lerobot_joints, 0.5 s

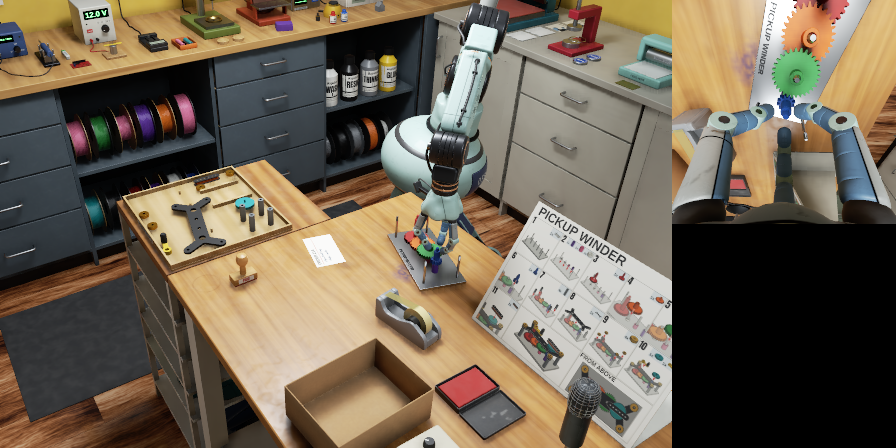R joints 78 42 83 11 53 -114, 105 -575 893, 0 -2 -100, 86 51 -1, 26, tips 0 -21 147, 19 11 147, -18 11 146. Torso joints 233. Base. Camera 481 -1831 1824, -38 74 -56, 89 46 1
{"j1.pos": 77.5, "j2.pos": 41.5, "j3.pos": 83.0, "j4.pos": 11.4, "j5.pos": 52.7, "j6.pos": -114.5, "grip.pos": 19, "thumb_x.pos": 0.0, "thumb_y.pos": -21.2, "thumb_z.pos": 146.9, "index_x.pos": 18.6, "index_y.pos": 10.8, "index_z.pos": 146.9, "middle_x.pos": -17.8, "middle_y.pos": 10.8, "middle_z.pos": 146.1, "t1.pos": 233.4, "forward.pos": 0.0, "left.pos": 0.0, "turn_left.pos": 0.0}

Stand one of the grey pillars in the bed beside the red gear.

{"j1.pos": 78.2, "j2.pos": 40.1, "j3.pos": 80.1, "j4.pos": 11.4, "j5.pos": 58.8, "j6.pos": -114.9, "grip.pos": 18, "thumb_x.pos": 0.0, "thumb_y.pos": -21.2, "thumb_z.pos": 147.0, "index_x.pos": 18.5, "index_y.pos": 10.7, "index_z.pos": 147.0, "middle_x.pos": -17.9, "middle_y.pos": 11.0, "middle_z.pos": 146.1, "t1.pos": 233.4, "forward.pos": 0.0, "left.pos": 0.0, "turn_left.pos": 0.0}
